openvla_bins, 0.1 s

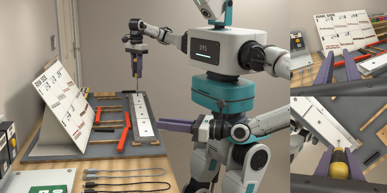R -43 -112 1727, 1 96 29, -66 -21 72, 29. L 54 90 1115, -94 -8 33, 34 -27 90, 24. Base. Camera 531, -1 -96 -28

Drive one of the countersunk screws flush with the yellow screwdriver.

128 128 128 128 89 116 37 128 128 128 128 128 128 48 128 128 128
